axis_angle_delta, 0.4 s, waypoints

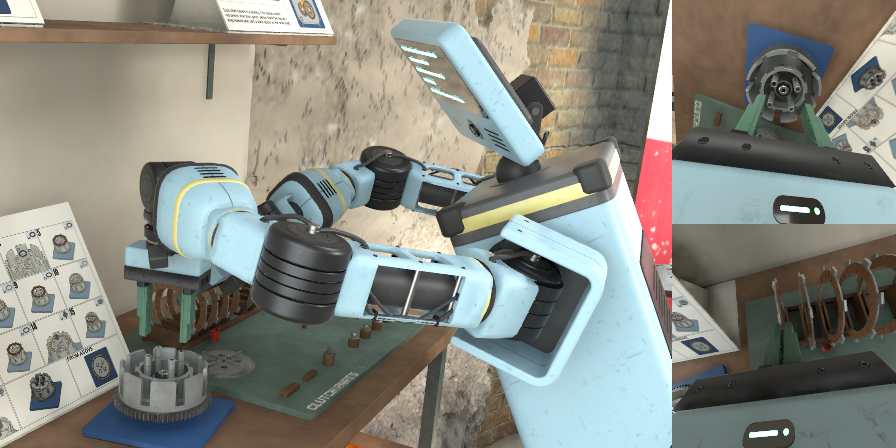R 627 110 107, 70 -7 -71, -9 -100 0, 2. L 532 344 142, 0 0 -100, 99 13 0, 50. Base. Camera -59 1377 602, 31 -92 -24, -94 -34 9

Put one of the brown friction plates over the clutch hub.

right position: -4.6 0.0 7.9; rotation: 1.00 0.00 0.03 4.3; gripper: 0.1
left position: 0.4 -4.8 2.3; rotation: -0.65 -0.23 -0.72 16.5
base: 0.0 0.0 0.0
